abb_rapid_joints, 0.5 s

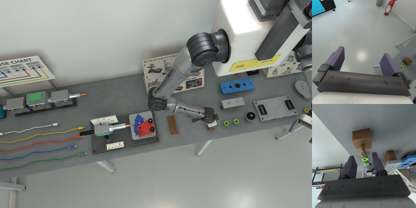R joints 0 33 -75 99 18 -44 -20, 135 -67 91, 1 41 -91, -100 2 0, 42. L joints -22 34 1 118 67 -46 132, 372 278 320, 59 -58 -56, -73 -69 -6, 94. Torso joints 716. Base. Camera 538 -514 1411, -42 8 -91, 21 98 -1
T_ROB_R: MoveAbsJ [0.2,33.0,-75.0,99.0,18.0,-43.9,-20.5], vmax, fine, tool0;
T_ROB_R: g_MoveTo 42.3;
T_ROB_L: MoveAbsJ [-22.4,33.8,0.8,117.8,66.7,-45.6,131.7], vmax, fine, tool0;
T_ROB_L: g_MoveTo 94.0;
Set_torso [716.1];
Set_base [0.0,0.0,0.0];

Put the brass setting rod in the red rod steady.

T_ROB_R: MoveAbsJ [0.1,32.0,-75.0,96.5,17.9,-42.4,-20.6], vmax, fine, tool0;
T_ROB_R: g_MoveTo 2.3;
T_ROB_L: MoveAbsJ [-22.4,33.8,0.8,117.8,66.8,-45.6,131.7], vmax, fine, tool0;
Set_base [0.1,0.0,0.0];
